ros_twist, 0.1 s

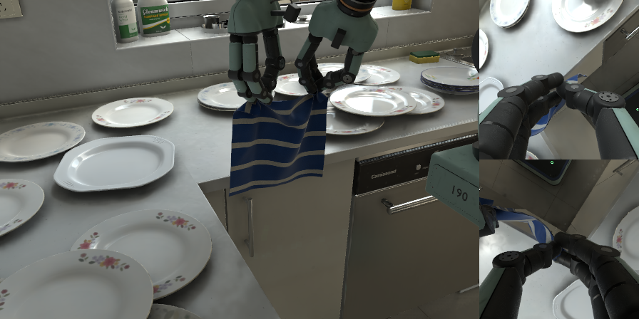R 416 -451 210, -3 6 -100, 89 46 0, 0, tips 0 -8 177, 15 2 178, -15 7 178. L 291 -456 214, 0 -53 -85, -74 57 -35, 0, tips 0 7 177, 15 -3 178, -15 -7 179. Camera 728 256 475, -31 -83 -46, -93 37 -4

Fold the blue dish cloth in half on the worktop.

right_twist: {linear: {x: 0.000, y: 0.000, z: 0.000}, angular: {x: 0.00, y: 0.00, z: 0.00}}
right_gripper: {position: 0.000}
right_thumb: {thumb_x: 0.000, thumb_y: 0.000, thumb_z: 0.000}
right_index: {index_x: 0.000, index_y: 0.000, index_z: 0.000}
right_middle: {middle_x: 0.000, middle_y: 0.000, middle_z: 0.000}
left_twist: {linear: {x: 0.000, y: 0.000, z: 0.000}, angular: {x: 0.00, y: 0.00, z: 0.00}}
left_gripper: {position: 0.000}
left_thumb: {thumb_x: 0.000, thumb_y: 0.000, thumb_z: 0.000}
left_index: {index_x: 0.000, index_y: 0.000, index_z: 0.000}
left_middle: {middle_x: 0.000, middle_y: 0.000, middle_z: 0.000}
